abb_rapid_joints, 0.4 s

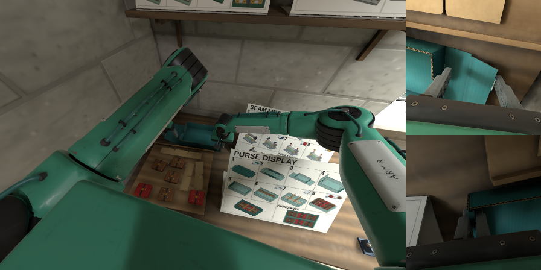R joints 87 3 -117 78 84 -61 75, 611 62 892, 14 0 -99, -6 100 -1, 9. L joints 102 -13 138 93 90 54 106, 596 378 896, 11 -20 -97, -7 98 -21, 75. Torso joints 737. Base. Head 17 49. Camera 132 24 1525, 63 19 -75, 29 -96 0
T_ROB_R: MoveAbsJ [87.3,2.9,-117.0,77.5,84.3,-60.9,75.0], vmax, fine, tool0;
T_ROB_R: g_MoveTo 8.7;
T_ROB_L: MoveAbsJ [101.6,-12.5,138.0,93.0,89.7,54.1,106.1], vmax, fine, tool0;
T_ROB_L: g_MoveTo 75.5;
Set_torso [736.7];
Set_base [0.0,0.0,0.0];
Set_head [17.1,48.6];

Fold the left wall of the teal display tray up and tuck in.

T_ROB_R: MoveAbsJ [87.1,2.6,-117.6,77.0,84.6,-59.8,74.8], vmax, fine, tool0;
T_ROB_R: g_MoveTo 0.0;
T_ROB_L: MoveAbsJ [103.6,-14.2,137.8,94.7,89.0,55.0,107.1], vmax, fine, tool0;
T_ROB_L: g_MoveTo 74.8;
Set_head [17.3,48.6];
